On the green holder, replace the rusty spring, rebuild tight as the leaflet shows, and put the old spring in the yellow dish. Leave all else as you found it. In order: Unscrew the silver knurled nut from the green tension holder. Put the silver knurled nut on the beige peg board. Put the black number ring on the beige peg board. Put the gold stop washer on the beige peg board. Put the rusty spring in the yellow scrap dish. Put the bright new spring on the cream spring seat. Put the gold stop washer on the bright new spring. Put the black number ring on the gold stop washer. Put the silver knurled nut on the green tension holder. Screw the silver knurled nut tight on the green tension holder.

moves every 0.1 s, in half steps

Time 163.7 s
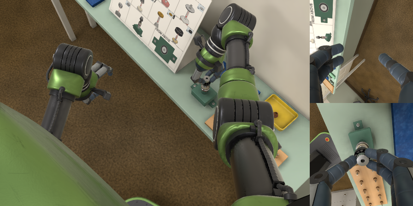C564 R531716377500600499587500550011t500486644i512514646m488514646e535636303 L449704369521582553452556433060t500539646i512462646m488462646e422660269

Ri500492497m500492497
R501498498500506500500t500510496i500491497m500492497
R502498499502540499500m500491497
R502498501501582498500t500511496
R502498501502616499500t500512496i500491497
R502498501502632499500t500514494i500491496m500490496
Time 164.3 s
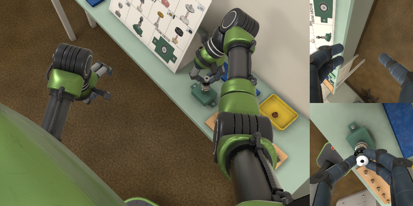C564 R531716377501600499599499515011t500485645i512512645m488513646e535642296 L449704369521582553452556433060t500539646i512462646m488462646e422660269

R502498501502638501500t500515493i500491496
R502498501502640501500
R502498501502640501500
R504498499502638499500
R504498499504634499500
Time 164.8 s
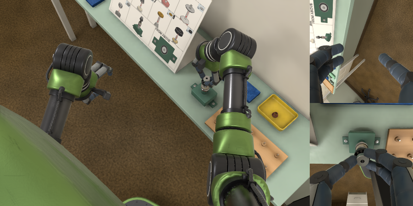C564 R532716377500600498564498423010t500486644i512512645m488513646e531653279 L449704369521582553452556433060t500539646i512462646m488462646e422660269

R504498499504620499500t500511496i500493497m500492497
R504498501504584499500t500504499i500498499m500497499
R502498501504538499500t500499500i500501500m500501500
R502498499502476499500t500498500i500502500m500502500
R501498498502422499500t500497500i500503500m500502500
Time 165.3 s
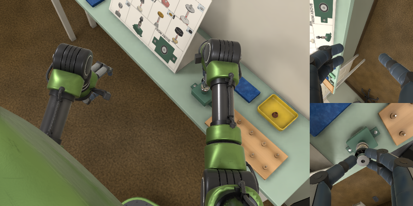C564 R532716377500600499519499402014t500484644i512515646m488516646e528655274 L449704369521582553452556433060t500539646i512462646m488462646e422660269

R501498498500384500500t500496500i500504500m500503500
R499496498500368500500t500494500i500505500m500506500
R497496497501362502500t500494501i500505501
R495494497501360502500t500497501
R495494497501358504500
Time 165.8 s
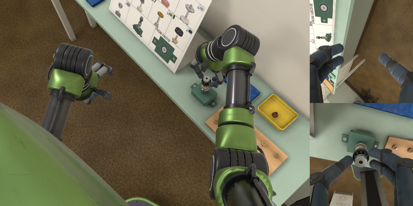C564 R532716377502600500589498455027t500477645i512520646m488521646e533650284 L449704369521582553452556433060t500539646i512462646m488462646e422660269

R496494495499360502500t500503500i500497500m500497500
R498496494499366502500t500505500i500495500m500491500
R498496494499380502500t500505500m500496500
R498494494497418503500t500505500i500495500m500496500
R498494494498466501500t500501500i500498500m500499500
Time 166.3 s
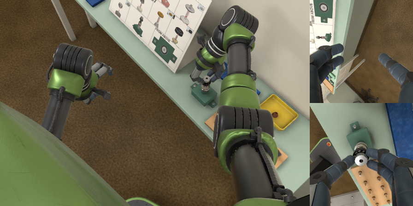C564 R531715377500600501590500544017t500482646i512516646m488516646e535638301 L449704369521582553452556433060t500539646i512462646m488462646e422660269

R501496496498528499500t500504498i500498499m500497499
R501498498499580498500t500509496i500495498m500494498
R502500499500614500500t500516494i500489496m500488496
R500498500502630501500t500516493i500489496m500488496
R502498499502636501500
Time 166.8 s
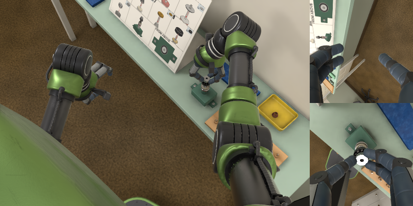C564 R531715377501600499600499494010t500484644i512512645m488512645e534645292 L449704369521582553452556433060t500539646i512462646m488462646e422660269

R502498499502640501500t500515494
R502498499502640501500
R504498499502638499500
R504498501504632499500
R504498501504620499500t500511495i500493497m500493497
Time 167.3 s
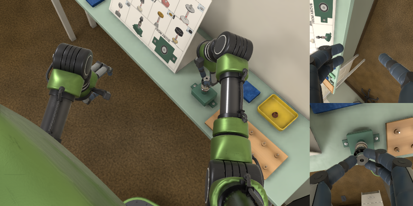C564 R532715377500600498548498412010t500485644i512512645m488512645e530654277 L449704369521582553452556433060t500539646i512462646m488462646e422660269

R504498501504584499500t500504498i500498499m500498499
R502498499504538499500t500499500i500501500m500501500
R502498499502476499500t500498500i500502500m500501500
R501500498502422499500t500497500i500503500m500502500
R501500498500386500500t500496500i500504500m500503500
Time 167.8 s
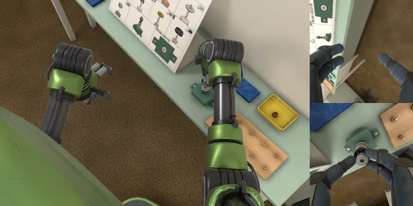C564 R532715377500600499531499405015t500482644i512514645m488515646e529655275 L449704369521582553452556433060t500539646i512462646m488462646e422660269

R499498498500368500500t500496500m500503500
R498496499501362502500
R495496497501358504500t500499500i500502500m500502500
R497496497501358504500i500503500m500503500
R497498497499360502500t500502501i500498501m500497501
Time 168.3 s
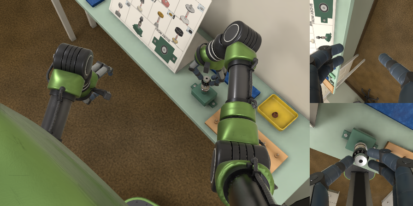C564 R532715377501600500597499475023t500478644i512518646m488519646e534648288 L449704369521582553452556433060t500539646i512462646m488462646e422660269

R497498497499366502500t500508501
R497496497497380503500t500505501
R498496494497416503500t500499500i500496500m500496500
R500496494t500502499i500499500m500498499
Rt500508497i500495498m500494498
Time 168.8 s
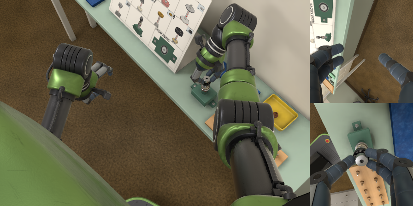C564 R531715377500600500587500549016t500481645i512515646m488515647e535637302 L449704369521582553452556433060t500539646i512462646m488462646e422660269

Rt500510497i500495498m500493497
Rt500506498i500497499m500495498
Rt500507497i500496498m500494497
R501498498501522498500t500509497i500494498m500492497
R501498498501562498500t500509496
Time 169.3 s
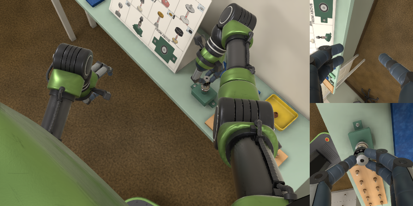C564 R531716377500600499588500548012t500484645i512513645m488513646e535637302 L449704369521582553452556433060t500539646i512462646m488462646e422660269

R501498498502600499500t500511496i500493498m500491497
R502496499502624501500t500512495i500492497m500490496
R502498499502636501500t500514494i500491497m500489496
R502498499502640501500t500515493i500491496m500489495
R502498499502640501500
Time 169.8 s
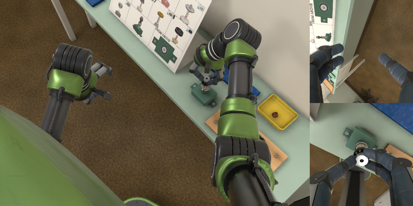C564 R531716377501600499594499465010t500484644i512512645m488512646e533649286 L449704369521582553452556433060t500539646i512462646m488462646e422660269

R502498499502640501500t500515494m500489496
R504498499502636499500
R504498499502630499500
R504496501504604499500t500508497i500496498m500495498
R504496499506564498500t500500499i500500501m500500499
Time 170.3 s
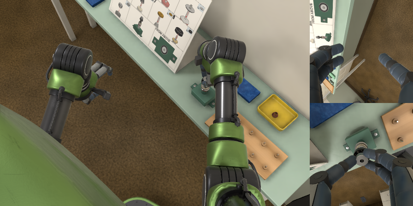C564 R532716377500600498525498403010t500484644i512512645m488512646e529655275 L449704369521582553452556433060t500539646i512462646m488462646e422660269

R502496499504506499500t500499500i500501500m500501500
R501498498501446498500t500497500i500502500m500502500
R501498498499402498500t500497500i500504499m500503499
R499498496500376500500t500495500i500506500m500507500
R497496497501364502500t500494501i500506501
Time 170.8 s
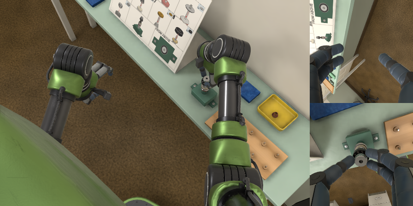C564 R532715377501600499556498417020t500480644i512516645m488517646e530654277 L449704369521582553452556433060t500539646i512462646m488462646e422660269

R497496497501360502500t500496501i500505501
R498496499501360502500t500499501
R499496496499360502500t500501500
R499496496499362502500t500508500i500496500m500496500
R499496496498370501500t500505500
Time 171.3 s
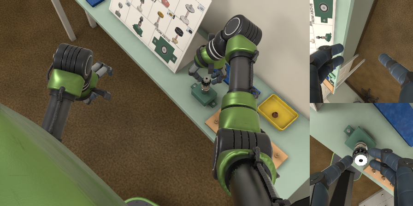C564 R532715377501600501600499506025t500478645i512520646m488520646e535645293 L449704369521582553452556433060t500539646i512462646m488462646e422660269

R498494494496398501500t500505500
R498494494496440501500t500499500i500496501m500496501
R499496496498498501500t500499500i500496501m500496501
R501498498500556500500t500499500i500496500m500496500
R501500498500600500500t500507498i500497498m500497498
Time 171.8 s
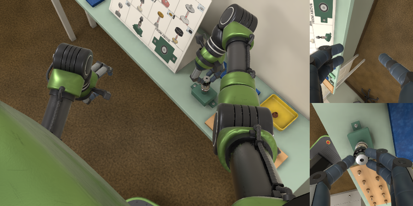C564 R531715377501600500593499538017t500480646i512514647m488515647e535639300 L449704369521582553452556433060t500539646i512462646m488462646e422660269

R501500496500624500500t500513496i500494497m500493497
R499498498502634501500t500518493i500490496m500490496
R502498499502638501500t500517493i500489496m500490496
R502498499502638501500
R504498499502638499500
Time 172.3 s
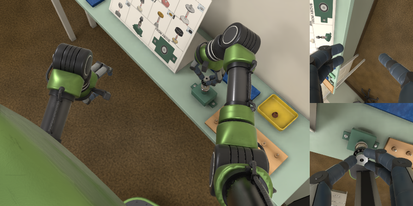C564 R532715377501600499584499446010t500484645i512512646m488512645e532651283 L449704369521582553452556433060t500539646i512462646m488462646e422660269

R504498499504634499500
R504498499504630499500
R504498501504604499500t500508497i500495498m500495498
R504498501504564499500t500499500i500501500m500499500
R504498499504506499500t500498500i500502500m500501500
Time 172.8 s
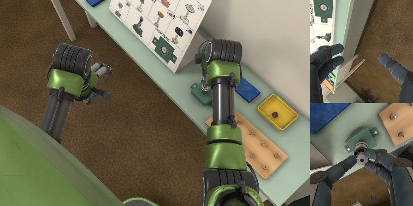C564 R532715377500600499516499401012t500484645i512513646m488513646e528656274 L449704369521582553452556433060t500539646i512462646m488462646e422660269

R503498497502446499500t500497500i500502500m500502500
R501498498499400498500t500497500i500503500m500503500
R501498498499374498500t500495500i500506500m500507500
R498498499500364500500t500495500i500506500m500507500
R498498499501360502500
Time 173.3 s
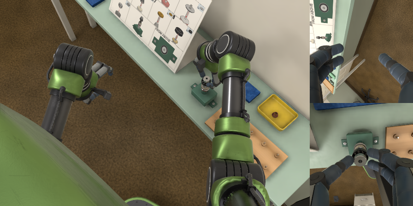C564 R532715377502600499572498430024t500477645i512519646m488519646e531653279 L449704369521582553452556433060t500539646i512462646m488462646e422660269

R498496499501358502500t500499501i500503501m500503501
R499496496499358502500
R499496496499364502500t500508500i500496500m500496500
R498498494497370503500t500506500i500495500m500495500
R496498495497396503500t500506500i500495500m500495500
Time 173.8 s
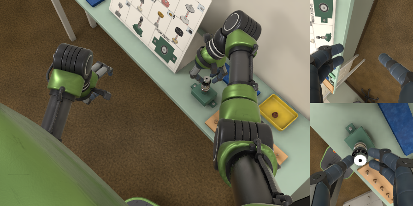C564 R532715377501600501597499525021t500480646i512518646m488519646e535642297 L449704369521582553452556433060t500539646i512462646m488462646e422660269

R498496494498438501500t500500499i500496500m500496500
R499496496498474501500i500495500m500495500
R501496496t500504499i500499500m500499500
Rt500510497i500496498m500496498
Rt500515495i500492496m500492496
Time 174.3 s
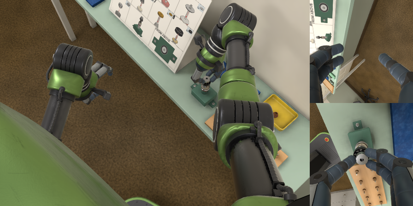C564 R531715377500600500587500550013t500484645i512515646m488514646e535637302 L449704369521582553452556433060t500539646i512462646m488462646e422660269

Rt500514495i500490496
Rt500514494i500489495m500492497
R501498498502522499500t500519491i500485493m500488495
R502498499502562499500t500520490i500484493m500487494
R504498499502600499500m500486494
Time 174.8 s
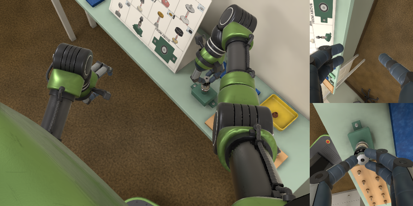C564 R531715377501600500592499539010t500486644i512513645m488512645e535639300 L449704369521582553452556433060t500539646i512462646m488462646e422660269

R504498501500626500500
R504498501502636501500m500487495
R504498501502640501500
R504498501502642501500
R504498501502642501500
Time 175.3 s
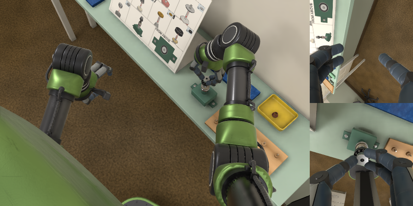C564 R531715377501600499585499447009t500486644i512513645m488512645e532651283 L449704369521582553452556433060t500539646i512462646m488462646e422660269

R506498498504638501500
R506498498504630499500
R506498498504604499500t500511496i500493498m500493498
R504498499504564499500t500501500i500500501m500499500
R504498499504508499500t500498500i500501500m500501500
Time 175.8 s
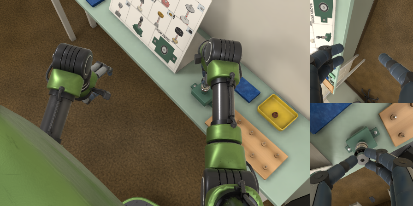C564 R532715377500600499516499401011t500485644i512514646m488513646e528656274 L449704369521582553452556433060t500539646i512462646m488462646e422660269

R503498497502448499500t500497499i500502499m500502499
R503498497500402500500t500497499i500503499m500503499
R501498498500376500500t500496500i500505500m500506500
R497498497501364502500t500495501i500506501m500507501
R497498497501360502500t500495501
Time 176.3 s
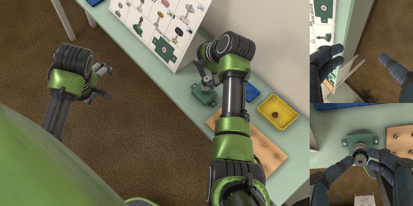C564 R532716377502600499572498430023t500479644i512519646m488519645e531653279 L449704369521582553452556433060t500539646i512462646m488462646e422660269

R497496497501360502500t500498501i500503501m500503501
R497496497499360502500
R497496497499364502500t500508500i500496500m500493500
R499496496499370502500t500510500m500491500
R498496494498396501500t500505500i500495500m500496500
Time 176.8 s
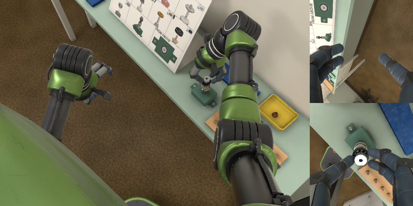C564 R532716377501600501597499524019t500481646i512518646m488517646e535642297 L449704369521582553452556433060t500539646i512462646m488462646e422660269

R499496496498438501500t500499500i500496500m500496500
R499496496498498501500i500496500
R501496498498556501500t500505498i500499499
R501498498500600500500t500514495i500494497m500493497
R501500498500624500500t500521491i500488495m500486494
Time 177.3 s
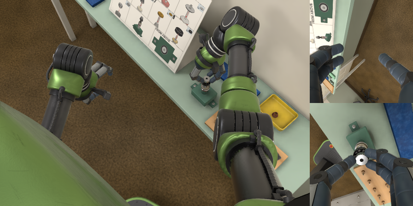C564 R531715377501600500597499523013t500483645i512513645m488513646e535642297 L449704369521582553452556433060t500539646i512462646m488462646e422660269

R502498499502634499500t500523489i500486494m500484493
R502498499502638501500
R504498501502640501500
R504496501502640501500t500521490
R506496498504636499500m500486494
